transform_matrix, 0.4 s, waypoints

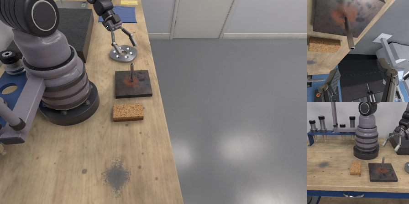R 220 117 1070, 47 -53 -71, 76 65 2, 64. Camera 222 -444 1430, 14 62 -77, 99 -13 7
matrix: -0.451 0.756 0.473 0.220 0.542 0.654 -0.528 0.117 -0.709 0.018 -0.705 1.070; gripper: 0.064

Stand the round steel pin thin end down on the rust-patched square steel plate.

matrix: -0.456 0.763 0.459 0.215 0.551 0.647 -0.527 0.120 -0.699 0.012 -0.715 1.099
